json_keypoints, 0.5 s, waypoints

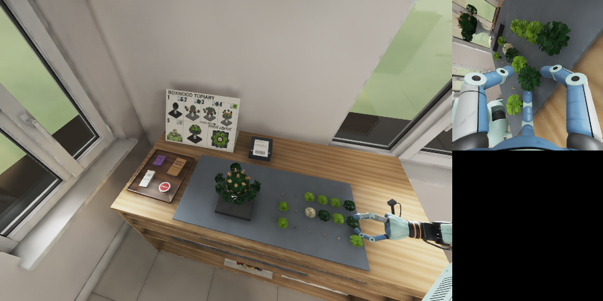R 457 -214 822, 10 90 -43, -5 -42 -90, 51, tips 0 -34 146, 29 17 146, -28 16 146. Base. Head 15 48. Camera 44 230 1573, 65 17 -74, 26 -97 0
{"arm": {"points": [445.4, -321.5, 872.8, 459.0, -198.7, 853.5, 455.7, -228.6, 789.7], "thumb": [0.0, -34.1, 145.9], "index": [28.5, 16.6, 146.2], "middle": [-28.4, 16.3, 146.0]}, "base": [0.0, 0.0, 0.000], "head": [0.262, 0.837]}

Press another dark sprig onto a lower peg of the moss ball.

{"arm": {"points": [446.1, -314.3, 867.8, 459.8, -191.6, 848.1, 456.5, -221.3, 784.9], "thumb": [0.0, -32.4, 146.0], "index": [29.0, 16.6, 147.0], "middle": [-28.8, 16.3, 146.8]}, "base": [-0.2, -0.2, 0.000]}
